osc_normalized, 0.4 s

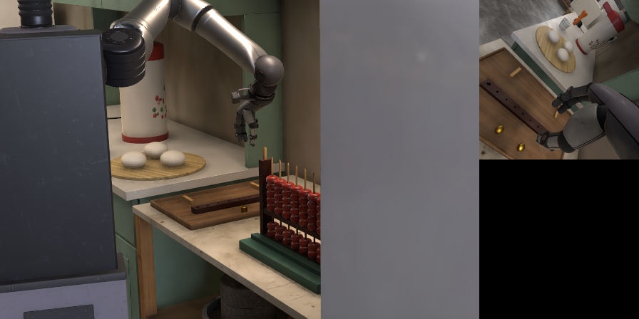R 252 -465 187, -1 0 -100, 98 21 -1, 40, tips 13 13 105, 20 65 105, 6 66 105, -8 34 55. Base. Camera -1583 -54 628, 95 -20 -25, -22 -98 -3

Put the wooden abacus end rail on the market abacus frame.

[0.199, 0.043, -0.320, 0.003, 0.003, 0.052, 0.01, 0.000, 0.000, 0.000, 0.000, 0.000, 0.000, 0.000, 0.000, 0.000, 0.000, 0.000, 0.000, 0.000, 0.000, 0.000]
